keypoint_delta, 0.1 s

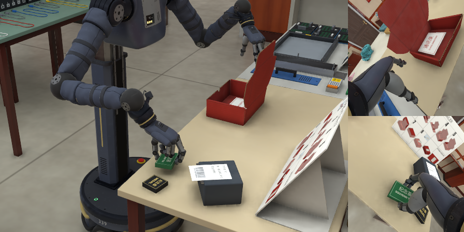R -9 785 1225, 1 100 -1, 96 -2 -27, 50, tips 15 14 124, 24 79 125, 6 79 125, -10 40 63, -21 39 57. L 342 682 1871, 0 100 0, -49 0 87, 96, tips 15 12 123, 24 -106 124, 6 -106 125, -10 -40 66, -21 -39 60. Base. Camera 1624, 1 46 89, 100 -1 0

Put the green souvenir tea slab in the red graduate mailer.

R500496500515500495486500503t501523496i499488498m500488497r500500498l501501498 L500500500t500500500i500500500m500501500r500500500l500500499 B500500500
